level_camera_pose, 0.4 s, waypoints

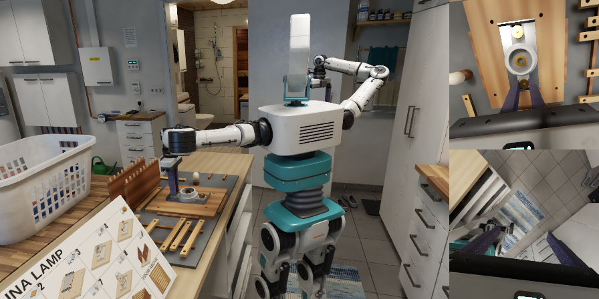R 511 328 1601, 0 100 0, 91 0 42, 128. L -242 585 1144, 0 100 0, -21 0 -98, 24. Base. Camera 647, -1 33 94, 100 3 0
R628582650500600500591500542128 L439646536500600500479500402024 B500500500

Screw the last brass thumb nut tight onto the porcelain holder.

L439646536500600500409500458015
